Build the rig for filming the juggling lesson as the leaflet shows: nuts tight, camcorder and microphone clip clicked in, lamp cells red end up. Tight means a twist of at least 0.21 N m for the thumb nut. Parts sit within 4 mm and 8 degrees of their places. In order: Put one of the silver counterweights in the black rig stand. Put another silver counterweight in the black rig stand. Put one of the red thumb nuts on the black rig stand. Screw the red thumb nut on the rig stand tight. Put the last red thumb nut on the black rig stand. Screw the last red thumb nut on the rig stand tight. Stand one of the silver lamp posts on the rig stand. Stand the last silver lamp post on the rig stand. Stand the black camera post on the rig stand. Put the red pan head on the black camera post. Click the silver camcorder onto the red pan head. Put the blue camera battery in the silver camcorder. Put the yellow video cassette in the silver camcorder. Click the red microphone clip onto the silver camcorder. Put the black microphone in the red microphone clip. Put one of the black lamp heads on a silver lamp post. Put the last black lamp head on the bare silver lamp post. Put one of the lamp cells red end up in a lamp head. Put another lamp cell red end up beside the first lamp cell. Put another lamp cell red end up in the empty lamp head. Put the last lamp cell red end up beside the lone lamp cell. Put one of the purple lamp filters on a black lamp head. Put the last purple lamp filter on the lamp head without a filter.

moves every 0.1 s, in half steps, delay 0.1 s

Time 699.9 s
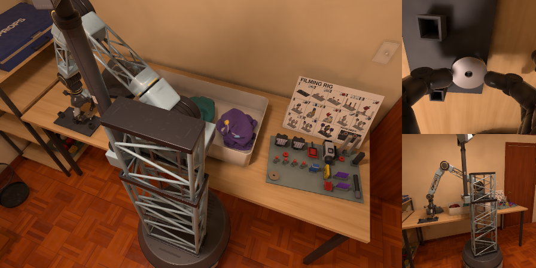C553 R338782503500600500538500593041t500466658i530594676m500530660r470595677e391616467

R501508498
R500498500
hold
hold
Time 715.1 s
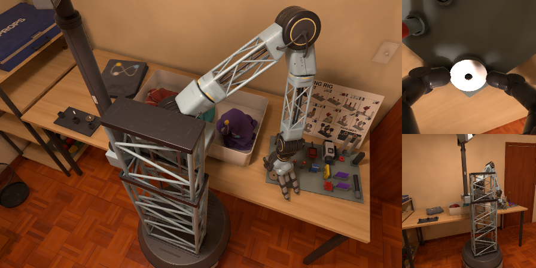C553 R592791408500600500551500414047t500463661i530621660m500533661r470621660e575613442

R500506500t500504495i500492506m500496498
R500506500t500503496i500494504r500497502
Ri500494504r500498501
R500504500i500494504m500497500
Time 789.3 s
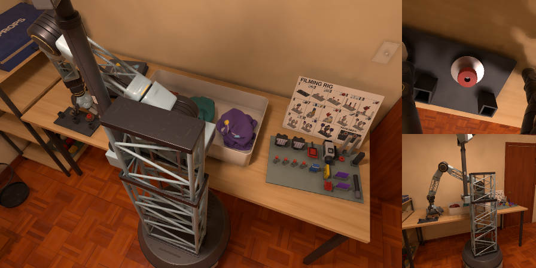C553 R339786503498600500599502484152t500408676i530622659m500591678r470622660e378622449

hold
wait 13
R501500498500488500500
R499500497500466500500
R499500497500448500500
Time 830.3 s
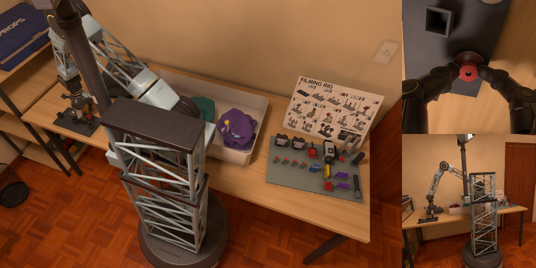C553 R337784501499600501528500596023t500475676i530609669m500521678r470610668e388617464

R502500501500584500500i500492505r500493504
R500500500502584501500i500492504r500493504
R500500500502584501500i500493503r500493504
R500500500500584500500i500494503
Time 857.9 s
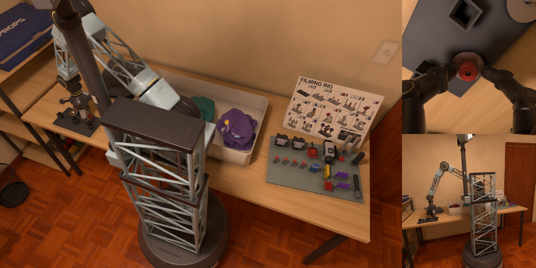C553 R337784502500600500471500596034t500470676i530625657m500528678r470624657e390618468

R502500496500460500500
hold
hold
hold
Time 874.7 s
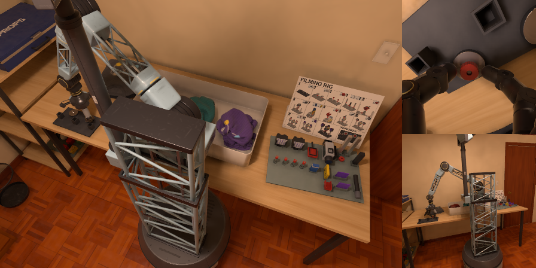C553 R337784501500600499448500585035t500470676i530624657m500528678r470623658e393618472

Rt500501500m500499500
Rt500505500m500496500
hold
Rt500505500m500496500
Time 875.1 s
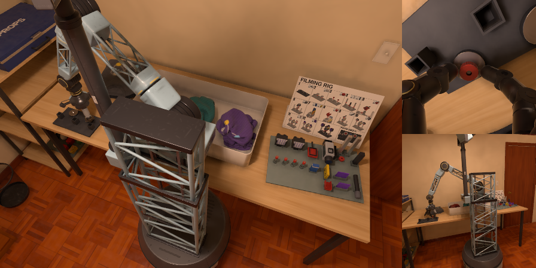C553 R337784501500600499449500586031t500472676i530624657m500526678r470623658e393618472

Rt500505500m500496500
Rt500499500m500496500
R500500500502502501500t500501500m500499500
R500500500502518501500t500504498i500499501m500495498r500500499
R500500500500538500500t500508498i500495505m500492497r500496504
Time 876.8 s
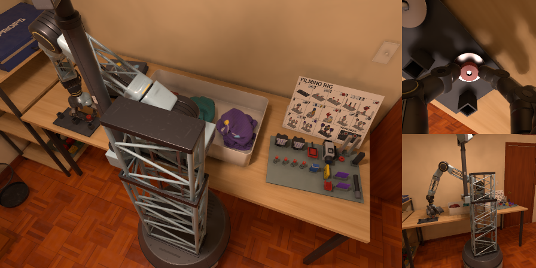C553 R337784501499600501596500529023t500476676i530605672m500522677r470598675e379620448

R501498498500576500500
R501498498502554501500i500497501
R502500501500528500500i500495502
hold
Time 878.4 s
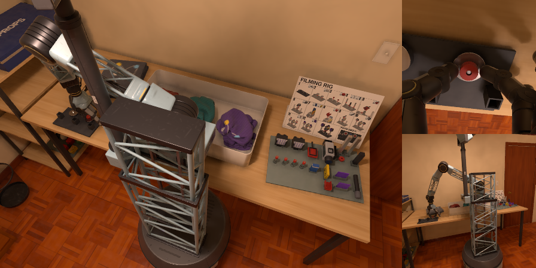C553 R337784501501600501596500471031t500472676i530596676m500527678r470595676e374623440

R500498500500490500500i500517490r500522486
R500498500500474500500i500516489r500519487
R499498502500450500500i500513490r500512490
R500498500500424500500i500510492r500507494
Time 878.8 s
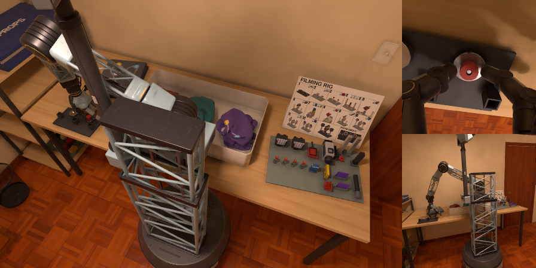C553 R337784501501600501598500479034t500470676i530614666m500527678r470617664e375623441

R500500500500408500500i500506495r500503497
R501500498500404500500
R501498498500404500500
R503498499500404500500i500501499r500505496
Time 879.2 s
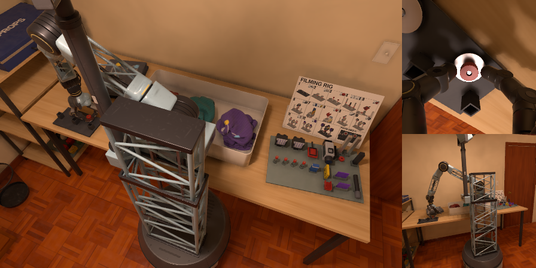C553 R337784501500600501592499538034t500470676i530624658m500527678r470620661e379620449

R502500501498404499500
R502500501498404499500
R500500500497404501500
R500498500499406502500
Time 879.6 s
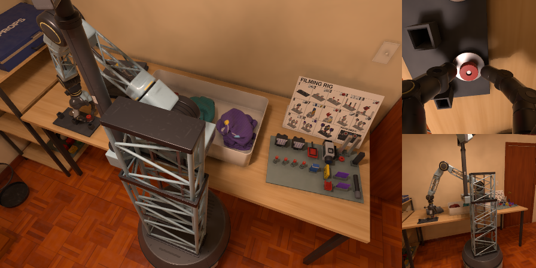C553 R337784501500600501546499589034t500470676i530624657m500527678r470624657e385618458

R500498500500406500500
R500500500500404500500
R502502501498414499500
R503500504498436499500
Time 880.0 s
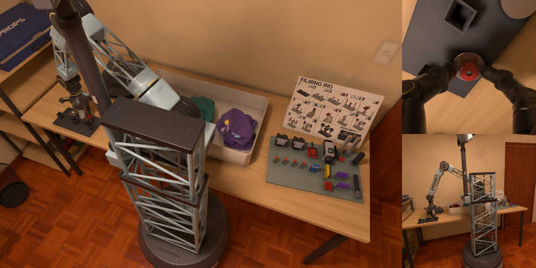C553 R337784501499600501479499598034t500470676i530625657m500527678r470625657e390617467

R500500500498460499500
hold
hold
R502498501
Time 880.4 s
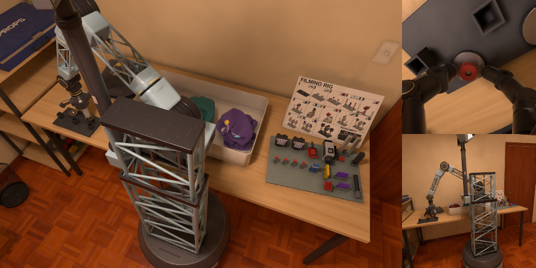C553 R337784501500600500448500585034t500470676i530625657m500527678r470625657e393618472

hold
Rt500504499m500497500
Rt500506499m500496500
Rt500505500m500496500
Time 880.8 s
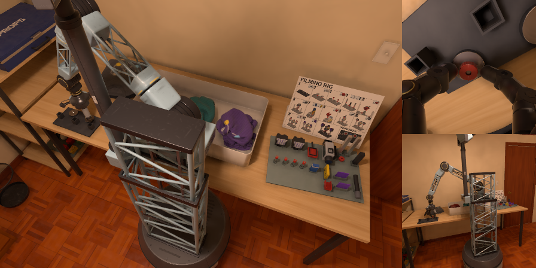C553 R337784502500600499449500586031t500472676i530625657m500526678r470625657e393618472

Rt500504500m500496500
Rt500499500m500496500
Rm500496500
R500500500500508500500t500503499i500499501m500497499r500499501
R500500500500526500500t500507498i500494505m500494497r500496504
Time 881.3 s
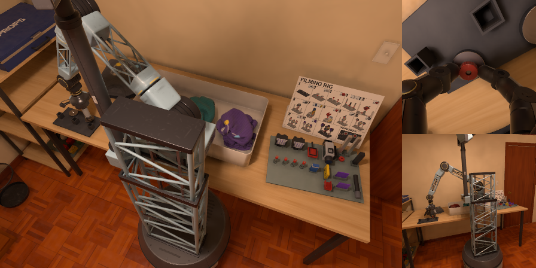C553 R337784502500600499449500586026t500473676i530625657m500522678r470625657e393618472

R501500498502552501500i500493506m500495498r500493506
R500500500502576501500i500492506m500494498r500491507
R500500500502590501500t500506498i500492506m500493498r500491507
R500500500500596500500t500507498i500492506m500492497r500494504
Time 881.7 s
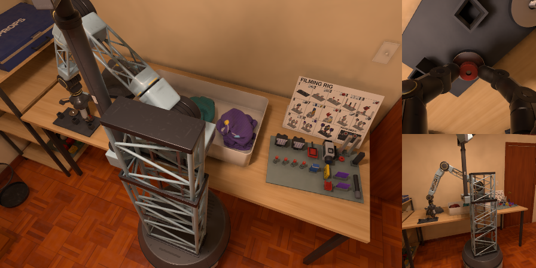C553 R337784501499600500480500598024t500475676i530618663m500522678r470616664e390618468

R500500500500596500500i500492505m500492497r500498502
R500500500502596501500i500492505
R500498500502596501500i500492505r500501499
R500498500502596501500i500492505
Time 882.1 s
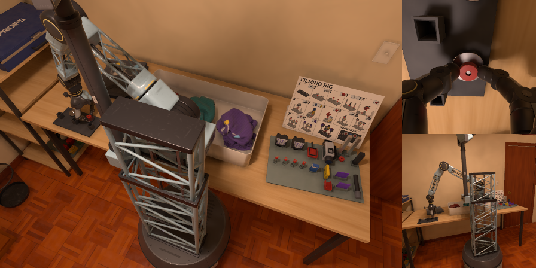C553 R337784501499600500547500588023t500475675i530608669m500522677r470608670e385618459

R502500501500596500500i500492504r500497502
R502500501500596500500i500494503r500496503
R502500501501596498500i500495502r500496502
R502500501501596498500i500496502r500499500
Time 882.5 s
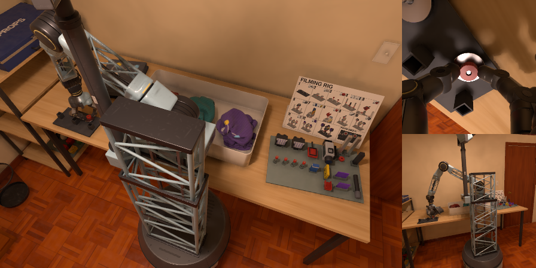C553 R337784501499600501593500537023t500475675i530598675m500522677r470607671e380620450

R500500500502584501500
R500500500502566501500r500497501
R501498498500540500500
R501500498501518498500m500491497r500494503
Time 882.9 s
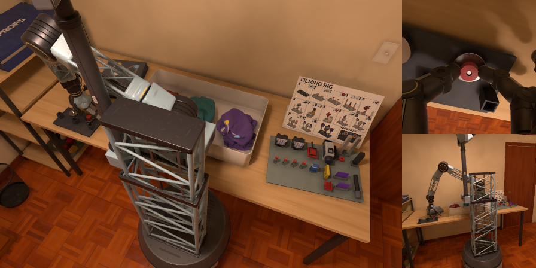C553 R337784501500600501598500478023t500476675i530595676m500522677r470604672e375623441

Rt500505499m500492498r500494503
Rt500503499i500503498m500496499r500497501
Rt500502499i500508496m500497499r500504498
Rt500501500i500503498m500498500r500503498
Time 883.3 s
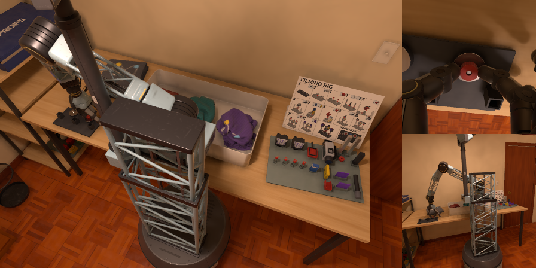C553 R337784501501600502595500470024t500475676i530595676m500522677r470597675e374624440

Rt500501500i500497502m500499500r500500501
Rt500500499m500501500r500498501
Rt500499500
Rm500501500
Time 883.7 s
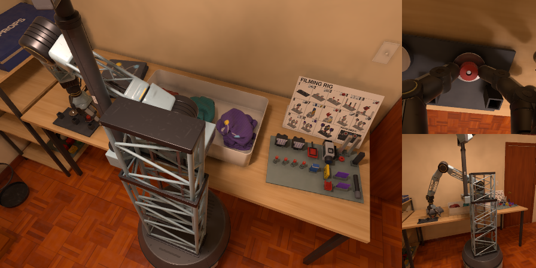C553 R337784501501600502596500471025t500474676i530596676m500523678r470599675e374624439

Rt500499500m500502500
Rt500497500m500504500
Rt500496500m500504500
Rt500498500m500504500
hold
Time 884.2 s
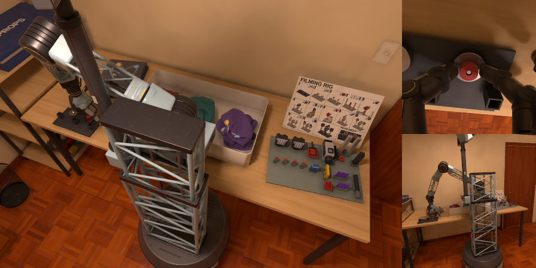C553 R337784501501600502596500471031t500472676i530595677m500526677r470598675e374624439

R500498500500490500500i500504498m500501500r500503498
R499498502500472500500t500499500i500515491r500514492
R499498502499450502500i500517490r500516490
R502500501500424500500i500516490m500500501r500516489
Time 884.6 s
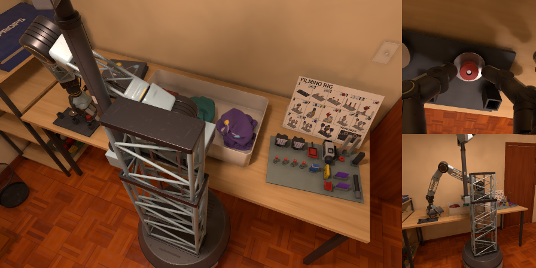C553 R337784501501600502598500479034t500471676i530600674m500528677r470603672e374623441

R503500499498408499500i500514490r500513490
R501500498498404499500i500512491r500509493
R500498500500404500500i500509493r500506495
R500498500499404502500r500504497
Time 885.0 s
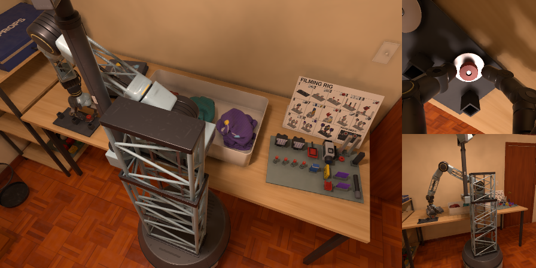C553 R337784501500600501592499538035t500470676i530619661m500528678r470621660e379620449

R500498500499404502500
R502500501498404499500
R500498500498404499500
R500498500500406500500
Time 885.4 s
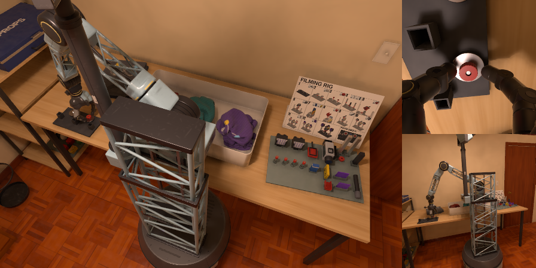C553 R337784501499600501546499589035t500470676i530624657m500528678r470625657e385618459

R502498501500406500500
R503500499498404499500
R502500501498416499500
R501500503499436502500
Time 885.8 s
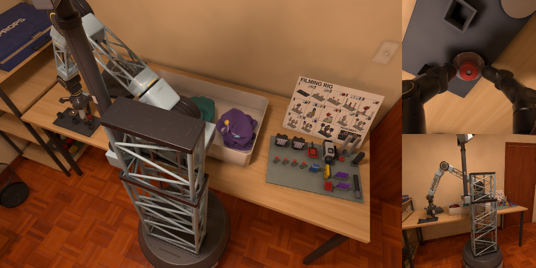C553 R337784501500600500479500598035t500470676i530624657m500528678r470625657e390618467

R500498500499460502500
R501498498500482500500
hold
hold
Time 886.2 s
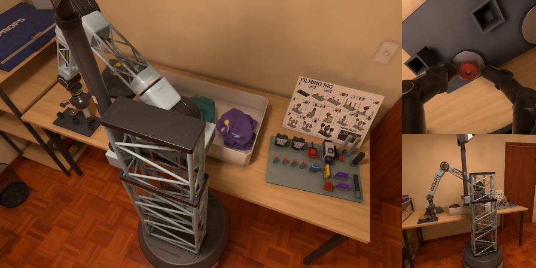C553 R337784502499600500448500585035t500470676i530624657m500528678r470625657e393618472

hold
Rt500503500m500496500
Rt500505500m500494500
Rt500505500m500494500
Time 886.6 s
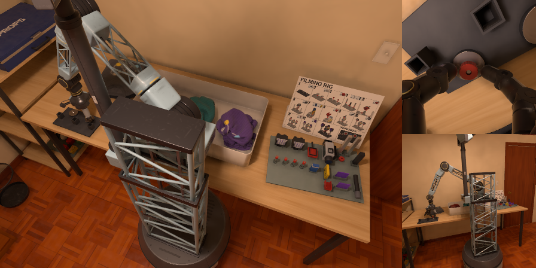C553 R337784501499600500448500586032t500471676i530624657m500526678r470625657e393618472

Rt500505500m500499500
Rt500501500m500497499
Rt500503499i500499501m500493498r500497502
Rt500505498i500495504m500489496r500493506
Rt500506498i500492507m500490497r500493506
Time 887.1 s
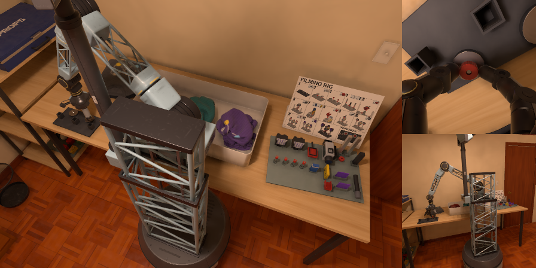C553 R337784501499600500449500586025t500474676i530624657m500523678r470624658e393618472

R500500500500510500500t500507498i500492506m500490497r500492506
R500498500500526500500i500492506r500492506
R500498500500550500500i500492506r500492506
R500500500500576500500i500492505r500492505
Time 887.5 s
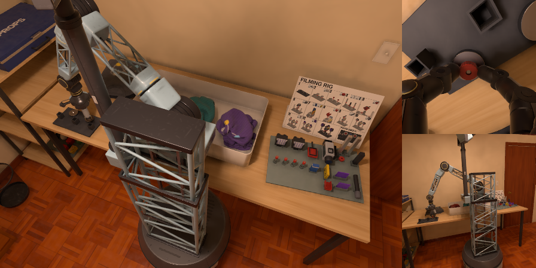C553 R337784501499600500456500590023t500475676i530615665m500521678r470614665e393618471

R500500500500592500500i500492505r500492505
R500500500502596501500i500493504r500492505
R500498500502596501500i500493504r500492505
R500498500502596501500
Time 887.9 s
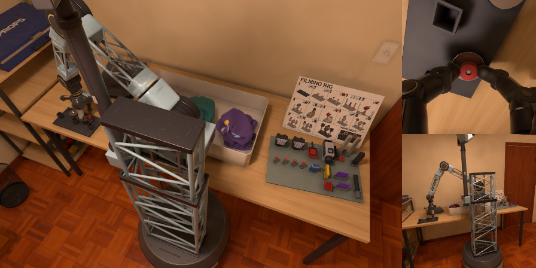C553 R337784501499600500515500599023t500475676i530605671m500521678r470605671e388618463

R502498501500596500500i500495502
R502498501500596500500
R500498500500596500500i500496501
R500498500503596499500i500496502
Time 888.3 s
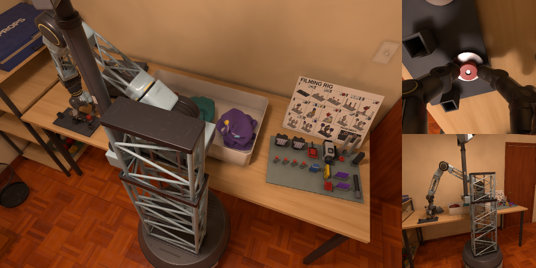C553 R337784501499600501575500567023t500475676i530598675m500521678r470599675e382619454

R500498500503596499500
R500498500502596501500
R500500500500586500500
R500500500500566500500
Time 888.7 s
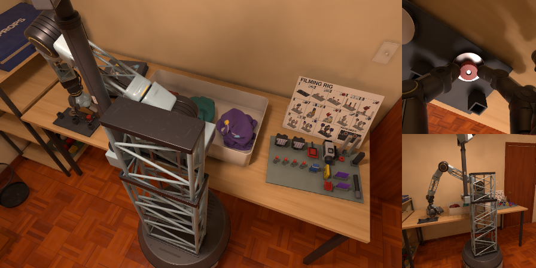C553 R337784501500600501600500504023t500476676i530595676m500521678r470599675e377621444

R498502499500540500500
hold
R500500500500504500500
hold
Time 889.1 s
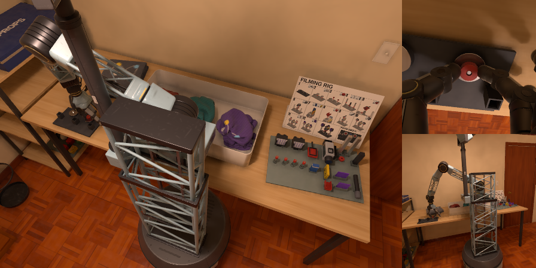C553 R337784501500600501596500471022t500476676i530595677m500522678r470599675e374623440

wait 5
R499500497t500505498
R499500497500498500500t500502499m500496499
R499502497500482500500t500499500m500500501
R499502497500464500500m500501500
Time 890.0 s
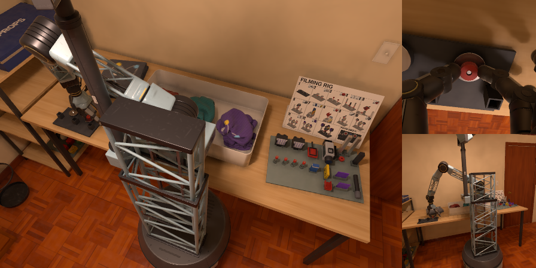C553 R337784501501600501596500472023t500476675i530595677m500522678r470599675e374623440

R499502497500438500500t500499500
R501502498500418500500t500499500m500501500
R502502501500408500500t500498500m500502500
R501500503499408502500t500496500m500504500
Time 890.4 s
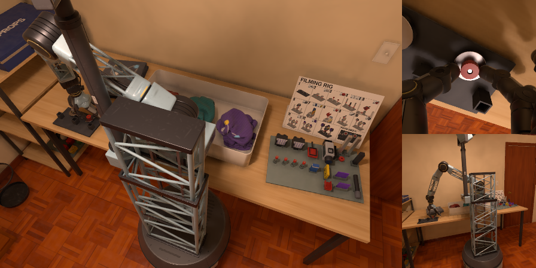C553 R337784501501600501599499511026t500475676i530594677m500524678r470599675e377621445

R500500500499408502500m500505500
R500500500500408500500
R501500498500408500500m500503500
R501500498500408500500i500509496m500501500r500507496
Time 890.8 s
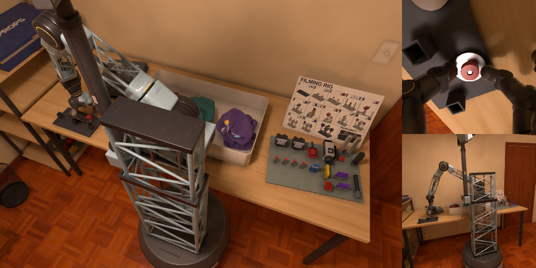C553 R337784501499600501572499570033t500471676i530594677m500528678r470599675e382619454

R502498501500408500500i500515492m500499500r500512492
R502498501498410499500t500499500i500517490r500515491
R502500501498428499500i500518488r500515489
R502500501497450501500i500514489r500512490
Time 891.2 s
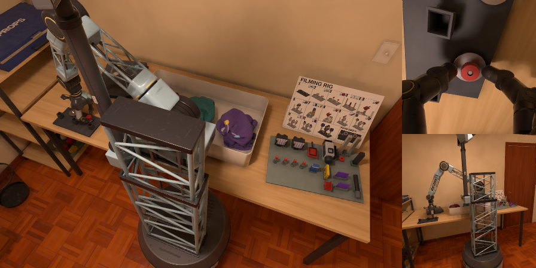C553 R337784501499600501513499599035t500471676i530608670m500529678r470610668e387618463

R501500498499474502500i500510492r500508493
Ri500505496
R501500498500500500500
hold
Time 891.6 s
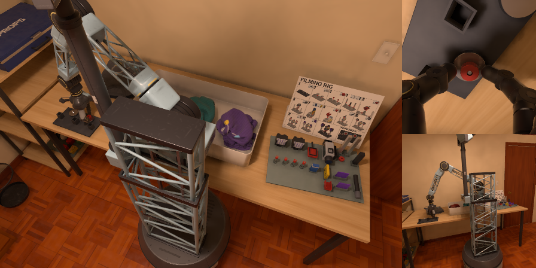C553 R337784501498600500489500599035t500470676i530622660m500528678r470620661e390617467

Rt500501500m500499500r500504496
R501500503t500505500i500501499m500496500
R503500504m500496500
Rt500504500m500496500
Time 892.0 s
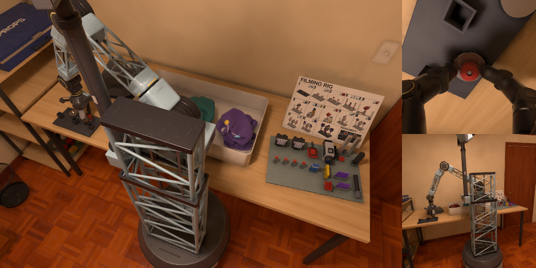C553 R337784501499600500490500599031t500472676i530624657m500526678r470621661e390618467

Rt500504500m500501500
Rt500502499i500499500m500497499r500504496
Rt500507498i500495504m500488496r500501499
Rt500512496i500493506m500479493r500498502
Rt500516494i500492506m500473490r500495504
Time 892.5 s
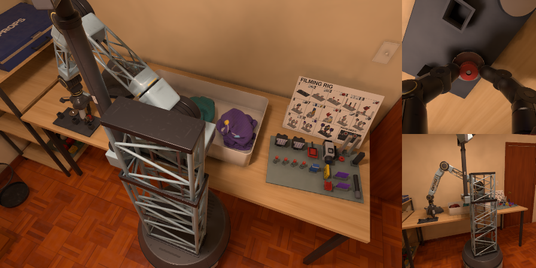C553 R337784501499600500490500599027t500475676i530622659m500525678r470619662e390618467

Ri500492506r500494505
Rt500517494i500492506m500473489r500493505
R500498500500504500500i500492505r500494504
R500498500498510499500t500516494i500492505
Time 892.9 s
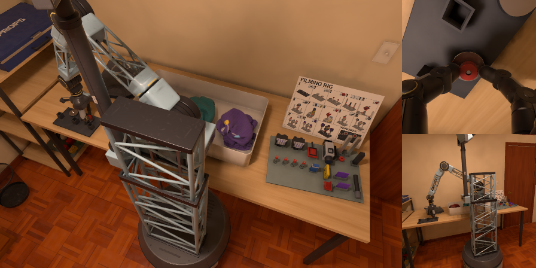C553 R337784501499600501490499599026t500476675i530612667m500525678r470610669e390617466

R500498500498514499500i500492505r500500499
R500498500498514499500i500492505
R501498498500512500500i500492504r500504498
R502500501500496500500i500493504
